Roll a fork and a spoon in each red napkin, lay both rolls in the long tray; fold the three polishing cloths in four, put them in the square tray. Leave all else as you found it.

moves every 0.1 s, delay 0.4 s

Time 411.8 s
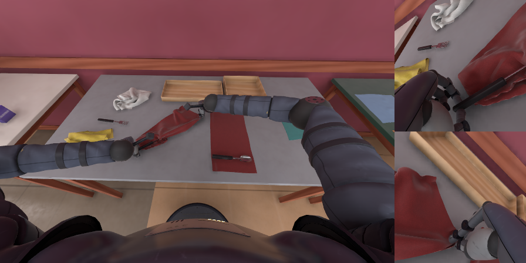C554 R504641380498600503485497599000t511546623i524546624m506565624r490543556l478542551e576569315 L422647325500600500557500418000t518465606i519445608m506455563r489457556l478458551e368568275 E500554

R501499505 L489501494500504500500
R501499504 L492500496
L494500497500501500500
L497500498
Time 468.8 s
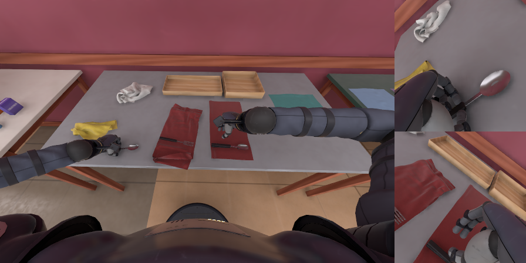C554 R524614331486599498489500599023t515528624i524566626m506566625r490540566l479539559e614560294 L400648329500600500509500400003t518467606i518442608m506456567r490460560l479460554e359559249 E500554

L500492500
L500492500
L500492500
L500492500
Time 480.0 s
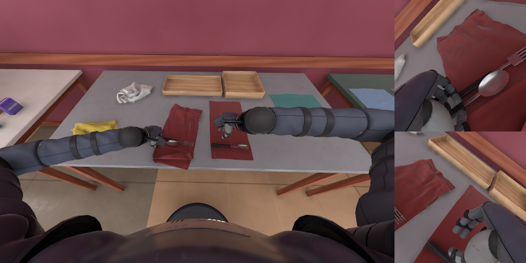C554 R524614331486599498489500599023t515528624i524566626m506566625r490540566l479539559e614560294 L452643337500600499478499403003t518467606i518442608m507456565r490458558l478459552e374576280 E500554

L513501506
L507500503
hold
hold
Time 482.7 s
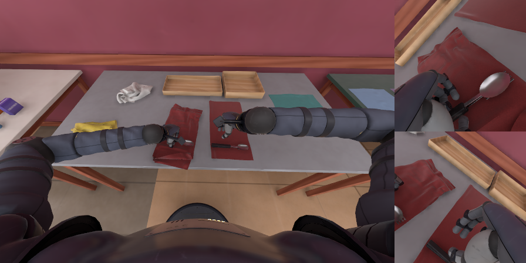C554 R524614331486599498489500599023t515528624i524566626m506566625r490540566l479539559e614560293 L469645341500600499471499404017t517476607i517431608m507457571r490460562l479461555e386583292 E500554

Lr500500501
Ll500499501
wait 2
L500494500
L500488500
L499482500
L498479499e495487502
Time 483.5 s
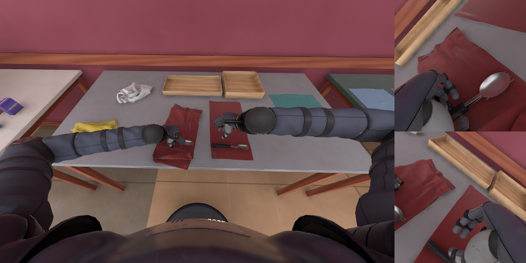C554 R524614331486599498489500599023t515528624i524566626m506566625r490540566l479539559e614560293 L469645341500600499471499404018t517476607i517430608m507457574r490460566l478461559e386583292 E500554

L493480497500500498500
L488483494499500497500
L484486492499501497500
L482488491499501496500
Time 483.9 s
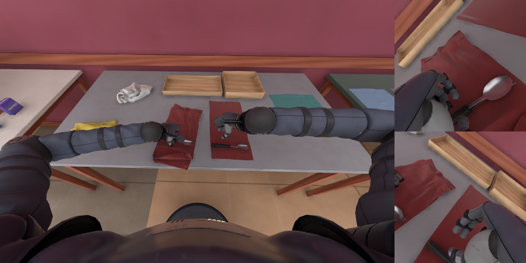C554 R524614331486599498489500599023t515528624i524566626m506566625r490540566l479539559e614560293 L469641341500600499471499404018t517476607i517430608m507457574r490460566l478461559e385581292 E500554

L482489491498500496500
L483490491498500496500
L486492493499500497500
L491495495499500498500
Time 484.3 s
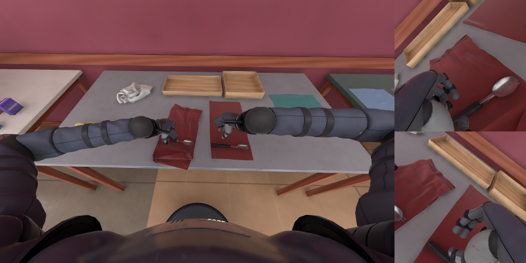C554 R524614331486599498489500599023t515528624i524566626m506566625r490540566l479539559e614560293 L464633339503600499470500405018t517476607i517430608m507457574r490460566l478461559e379575288 E500554

L496498498
hold
L500500500
hold
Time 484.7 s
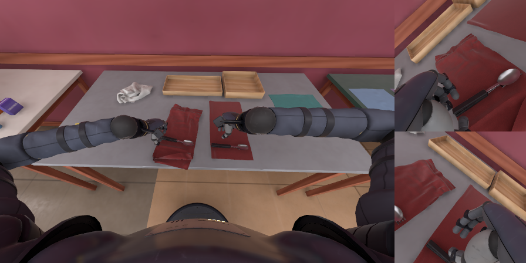C554 R524614331486599498489500599023t515528624i524566626m506566625r490540566l479539559e614560294 L457629335509600497470500405018t517476607i517430608m507457574r490460566l478461559e372571280 E500554

hold
Lt500502504i500496506m499500505
Lt500511513i500485515m498495523
Lt500524517i501473516m498472544
Lt499529511i504472508m501448542
Lt500524503i505484501m503448525
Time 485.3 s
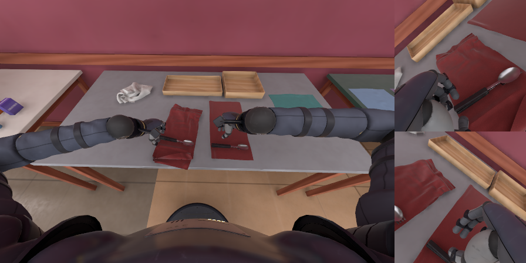C554 R524614331486599498489500599023t515528624i524566626m506566625r490540566l479539559e614560294 L456628334510599496470499405018t517476607i517430608m507457574r490460566l478461559e371570278 E500554

Lt498512499i503494499m501465506
Lt498505499i503498500m500483500
Lm499493500
Rt500499500i500501500m500501500 Lt499498501i501501501m500501500
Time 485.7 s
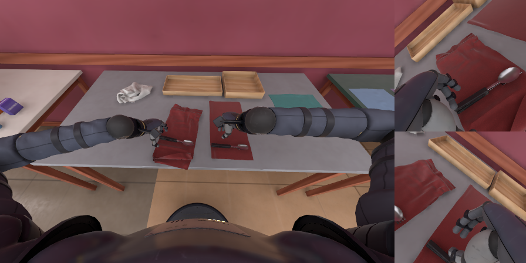C554 R524614331486599498489500599023t515528624i524566626m506566625r490540566l479539559e614560293 L456628334510599496470499405068t517499624i519401625m505431619r490460566l478461559e371570278 E500554

R495502498t500491500i500509500m500509500 L499500498500500499500t500489501i500512501m500511500
R487505495499501501500t500487500i500512500m500512500 L497501494499500498500t500488501m500512500
R478509491m500510500 L495502490498500498500t500488501i501512500m500512500
R471512489499502502500 L494503488497500497500i501512500m500512500
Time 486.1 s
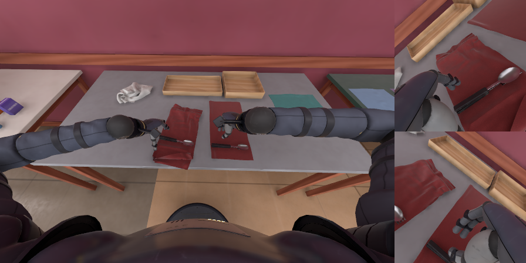C554 R524614331486599498489500599023t515528624i524566626m506566625r490540566l479539559e614560294 L456628334510599496470499405096t515512623i523394624m506394625r490460566l478461559e371570278 E500554

R468513488498503502500e473513522 L493504486497500496500i500512500m500512500
R468513487498502502500e470511521 L493504486497500496500t500498498i500511500m500511500
R468513487498502502500 L494505486497500497500t500493499i500505500m500505500
R469513488498502503500 L495506486498500498500t500491500i500503500m500503500
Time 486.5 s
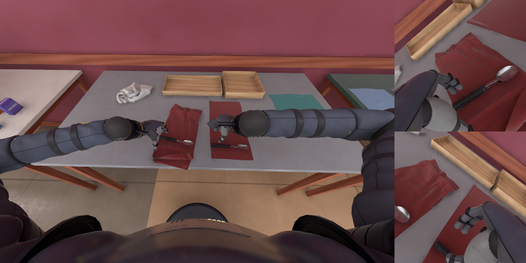C554 R519617329485599497490501599045t515517624i524577626m506577625r490540566l479539559e609562298 L455628332512599495470498405078t515500626i523407625m506407625r490460566l478461559e369569276 E500554

R470515487499502502500 L497508487498500498500t500499500m500502500
R472518487499502501500 L498510488t500497500i500504500m500504500r500500499l501500499
R474522486499501501500 L498511489t500497500i500501500m500501500r500500501l501500500
R477525486e474520503 L498511490t500495500i500499500m500499500
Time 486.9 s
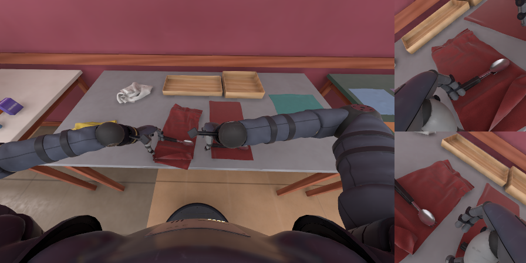C554 R505623324482598495494504600048t515515624i524578626m506578625r490540566l479539559e596569307 L452630325517598490470496405058t515494625i524421625m506420625r490460566l478461559e366568269 E500554

R483522488e479515502 L499510491t500498500i500499500m500499500r500500501
R488515491e486512500 L500507494t500498500i500499500m500499500
R494509495e493507499 L500504497
R498503498e498501500
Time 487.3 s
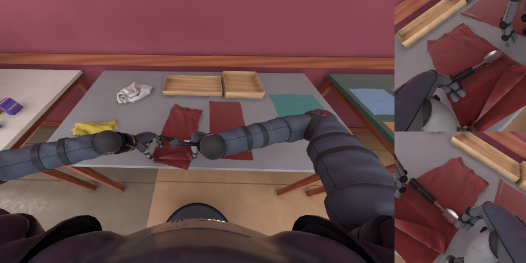C554 R492631318479598494496506600048t515515624i524578626m506578625r490540566l479539559e583578311 L451634320519597488470495405050t515488625i524424625m506423625r490460566l479461559e364568265 E500554

hold
hold
R500500500
R499502501501500500500 L500502499501500500500
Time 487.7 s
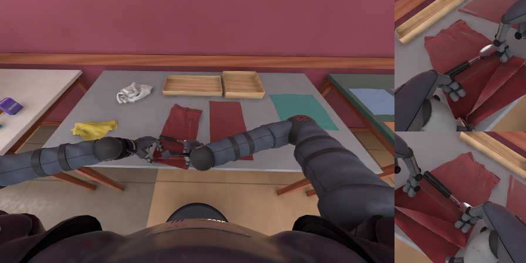C554 R486638314479598494496506600048t515515624i524578626m506578625r490540566l479539559e576584311 L451638317519598489470495405048t515485625i524422625m506422625r490460566l479461559e364569264 E500554

R498504501502500500500 L500505499502500499500
R496506501503500500500 L499507499503500499500
R496507501504500500500 L498508500504500500500
R497508500504500500500 L499508499504500500500
R498509500503500499500 L500508499
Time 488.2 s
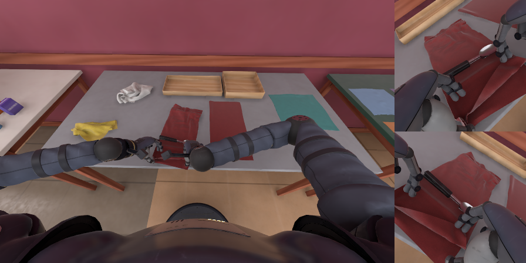C554 R486638314479598494496505600048t515515624i524578626m506578625r490540566l479539559e575584311 L450638317519598489470495405048t515485625i524422625m506422625r490460566l479461559e364569264 E500554

R500507500502500499500 L500506500501500500500
R500504500 L500504500501500500500
R500502500
hold
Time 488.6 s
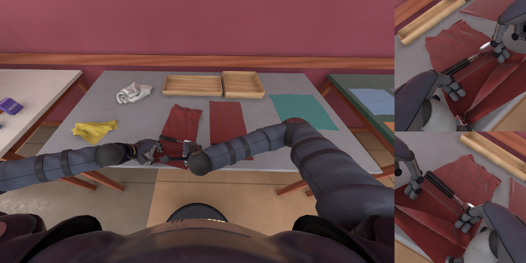C554 R484642315479598499496500600048t515515624i524578626m506578625r490540566l479539559e573586310 L450642317520598494470500405048t515485625i524422625m506422625r490460566l479461559e364570262 E500554

hold
R500502502t500506500i500494500m500496501 L500501503t500495500i500505500m500504501
R500502505 L501501506
R500501506499500500500i500494500m500496501 L501502507499500500500t500495500i500505500m500505500
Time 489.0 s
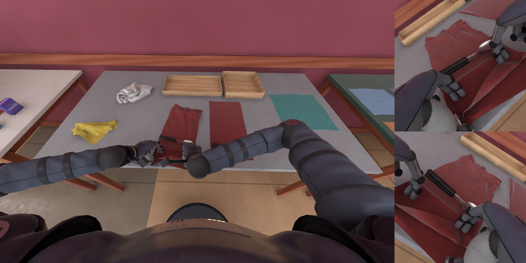C554 R484643315480598501496498600048t515515624i524578626m506578625r490540566l479539559e572587310 L450643317520598496470502405048t515485625i524422625m506422625r490460566l479461559e364571262 E500554

R500502506498500501500t500504500i500493500m500496501 L501502507t500495500i500505500m500505500
R500502507t500504500i500494500m500496501 L501501507498500500500i500505500m500504501
R500502507498500500500i500493500m500497501 L501501507t500495500i500505500m500503501
R500502507t499504500i500493500m500497501e500495503 L501501507t500495500i500505500m500503501
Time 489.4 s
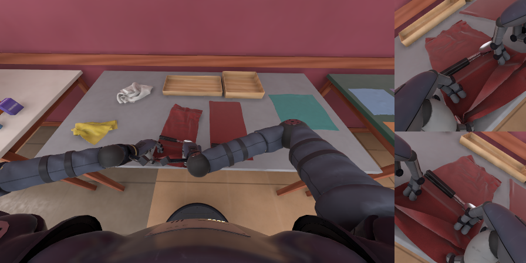C554 R484643316480598502496497600038t515520624i524573626m506573625r490540566l479539559e572587310 L450643319520598496470502405039t515481625i524426625m506428625r490460566l479461559e364572263 E500554

R500501506t499504500i500493499m500497501 L500501506t500494500i500505500m500503501e502499506
R501501504t500505500i500493500m500498502 L500501504499499500500t499494500i500505500m500503501
Rt500505500i500494500m500498502 Lt499494500i500505500m500503501
Rt500505500i500494500m500498501 Lt500494500i500506500m500503501
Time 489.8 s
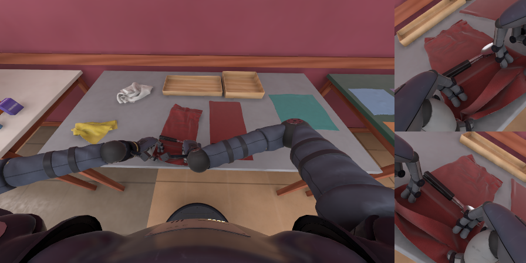C554 R483643319479598500496499600026t516524624i524565626m506564624r490540566l479539559e573586311 L451643321520598494469501405027t516476625i524432625m506435624r490460566l479461559e365572265 E500554

Rt500505500i500493500m500497501 Lt500494500i500506500m500504501
R500502500t500505500i500494500m500497501 Lt500494500i500506500m500504501
Rt500506500i500493498m500497501 Lt500494500i500506500m500504501
R500502500499500500500t500506500m500497501 Lt500493499i500506499m500505500
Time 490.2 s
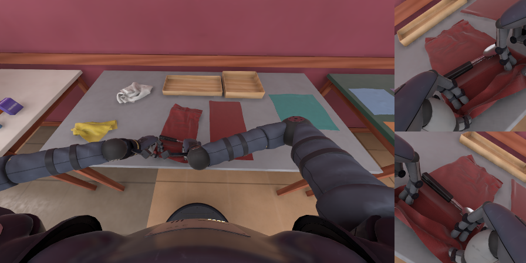C554 R484643320479598499496500600013t515529625i524556626m506559624r490540566l479539559e573585311 L451643323520598494470500405014t515469625i524439626m506440625r490460566l479461559e366572267 E500554

Rt500506500m500496501 Lt500493499i500506499m500505500
Rt500507500m500496501 Lt500492499i500506499m500505500
Rt500508499m500496500 Lt499493499m500505500
R501502499499500500500t499510499m500501500 L500501500t500495498i499502499m500502499
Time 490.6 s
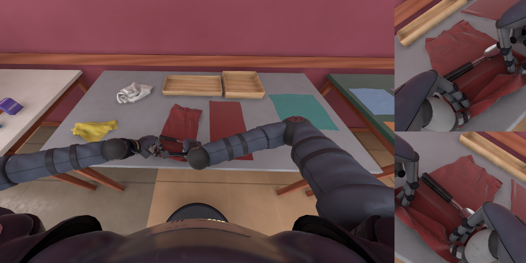C554 R484643320479598500496500600002t515535625i524548625m506555625r490540566l479539559e573585311 L451643323520598494470500405002t515463625i524446626m506445625r490460566l479461559e366572267 E500554

R501500500498500500500t500509497i498499500m500498499 L500498500498500501500t500489497i498504499m499505498r500500499l500500499
R501497502496500500500t500513496i498496499m500495498r500500498l500501498 L500494502496500501500t500484495i497506498m499507497r500500497l500500497
R501493504496500501500t501514494i497494498m499493497r500500497l501500497 L501489504496500500500t501485495i498505498m499506497
R501492503496500501500t501514495r500500497l501501497 L502489504496501500500t500489497i499504499m500504498r500500497l501500497
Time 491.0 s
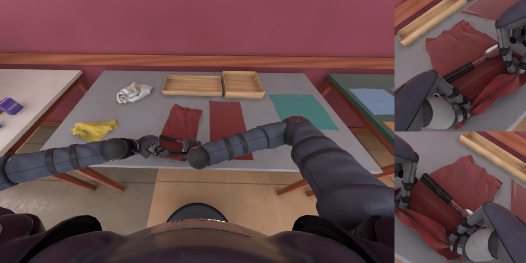C554 R484643321479598499496500600000t516537626i525549625m506551626r490540566l479539559e573585311 L451643323520598494470500405000t516461626i525450626m507449626r490460566l479461559e365572267 E500554

R501494502497500500500r500500497l501501498 L502492502t500491497r500500497
R501496501r500500497l500500498 L500495501498500500500l500499498
Rr500500497l500500498 Lr500499498
Rr500500497l500500498
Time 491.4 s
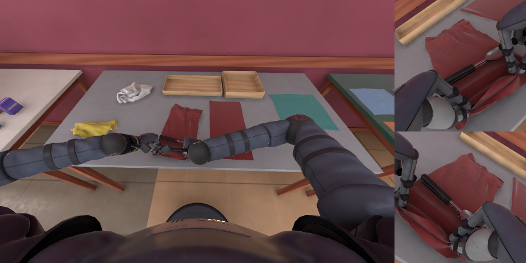C554 R484641321478597494496505600000t515539625i524549625m506551625r490540563l479539557e575583311 L451639324520597489470495405000t515461626i524450626m506449626r490460564l479461557e366570268 E500554

Rr500501497l500501498 Lr500499499
Rl500501498
R500499501499500500500r500501498l500501498 L501498501
R500497503497501501500 L501495504498500501500
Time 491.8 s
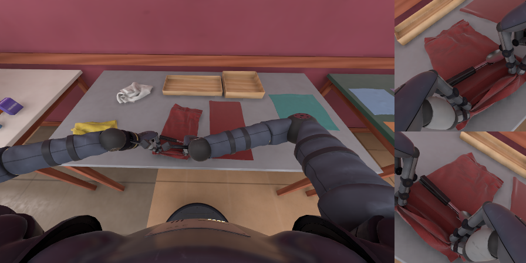C554 R484639321479597492496507600000t515539625i524549625m506551625r490540560l479540554e576582312 L452638324519597486470493405000t515461626i524451625m507449626r490460561l479460554e366569269 E500554

R501495506495501501500r499501499l500501499 L501492507496501501500
R502494508494501501500 L501490510495501501500
R502494509494501501500r500502499 L501489512494501501500
R501494510494501501500 L501490514493501501500
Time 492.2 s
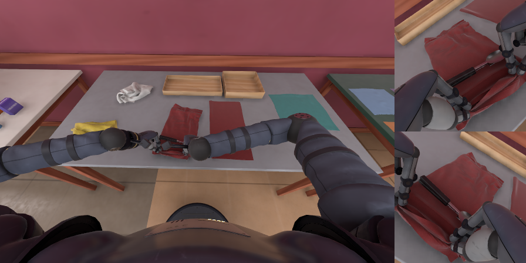C554 R484639322478597491496508600000t515539625i524549625m506551625r490541557l478541552e576582312 L452637324519597486470492405000t515461626i524451625m507449626r490459560l479460554e366569269 E500554

R501495510493501501500 L501491515493501501500
R501495510493501501500 L502492515493501501500
R501496511493501501500e502492502 L502494516493501501500
R502496511493501501500 L501494516493501502500
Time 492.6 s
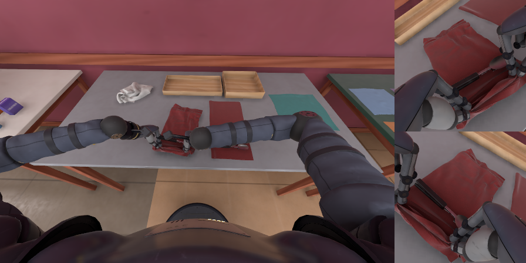C554 R485637325476596483497517599000t515539625i524549625m506551625r490543556l478542551e577580312 L452633329517596477469483407000t515461626i524451625m507449626r490459560l479460554e368568274 E500554

R502497511494500501500 L501496516492501502500
R502498511493501501500 L502499517492501501500
R502499512493502501500 L502502517492502501500e515499520
R501500512493501501500 L502503517492502502500
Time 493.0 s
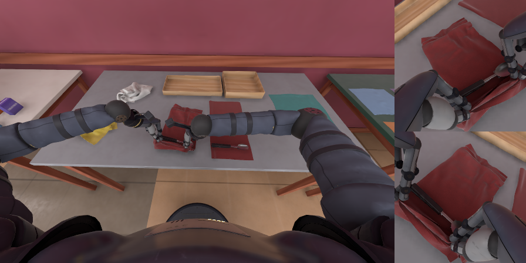C554 R485635329475593473499528596000t515539625i524549625m506551625r490543556l478542551e578577313 L453630335515593466468473409000t515461626i524451625m507449626r490459560l479460554e372567281 E500554

R501500511492501502500 L503503517493501502500
R502501511492501502500 L503505516493501501500
R502502511493501501500 L502507515493501501500
R502504510494501501500 L501510513494501502500
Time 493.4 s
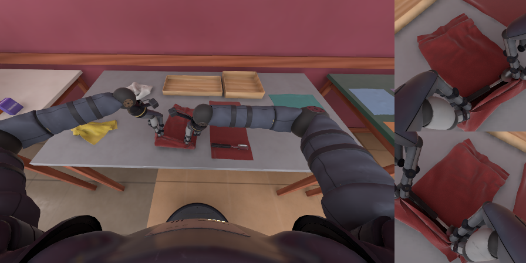C554 R486634334473589464500538593000t515539625i524549625m506551625r490543556l478542551e579576313 L453629342513588454466461415000t515461626i524451625m507449626r490459560l479460554e378567290 E500554

R502505510494501501500 L501511512495500502500
R502505510494500502500 L502511512495500501500
R502504508495500502500 L502510511496500501500
R501504506496500501500 L501507508497500501500
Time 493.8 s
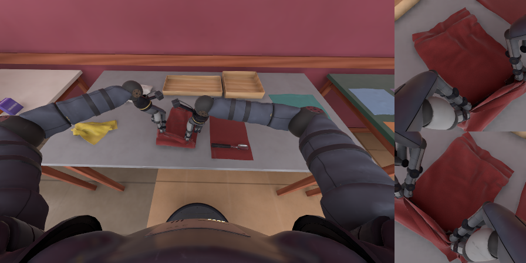C554 R486634339470584454500548588000t515539625i524549625m506551625r490543556l478542551e578576313 L454632349510583445466451420000t515461626i524451625m507449626r490459560l479460554e385568298 E500554

R501503503 L500504504
hold
hold
hold
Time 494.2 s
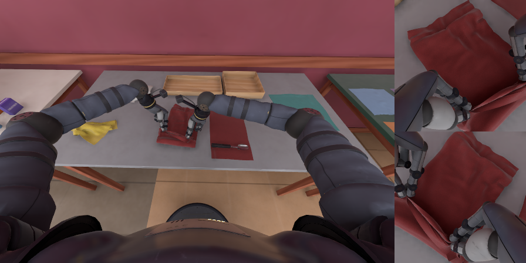C554 R487636342468578447499556583000t515539625i524549625m506551625r490543556l478542551e577578313 L455636354508578439467444424000t515461626i524451625m507449626r490459560l479460554e392571303 E500554

hold
R500501502 L501502504
R500502504 L501505507
R501503505 L501506507
